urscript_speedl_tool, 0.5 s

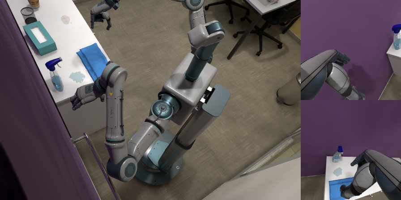R -128 832 861, 7 97 -22, -100 9 5, 38, tips 15 9 122, 15 87 123, 7 36 86, -9 32 79, -18 32 71. L -132 848 446, 0 100 0, 98 0 17, 93, tips 15 10 122, 21 -103 119, 4 -105 123, -13 -106 119, -28 -102 98. Camera 2075, 13 87 48, 99 -15 0

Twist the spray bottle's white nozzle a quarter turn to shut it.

speedl(in_tool([-0.016, 0.064, 0.072, 0.18, 0.70, 0.68]), a=5) # right
rq_move(194) # right
set_thumb([0.000, 0.014, 0.000]) # right
set_index([0.000, -0.016, 0.000]) # right
set_middle([0.000, 0.000, 0.000]) # right
set_ring([0.000, 0.000, 0.000]) # right
set_little([0.000, 0.000, 0.000]) # right
speedl(in_tool([0.000, 0.000, 0.000, 0.00, 0.00, 0.00]), a=5) # left
rq_move(0) # left
set_thumb([0.000, 0.000, 0.000]) # left
set_index([0.000, 0.000, 0.000]) # left
set_middle([0.000, 0.000, 0.000]) # left
set_ring([0.000, 0.000, 0.000]) # left
set_little([0.000, 0.000, 0.000]) # left
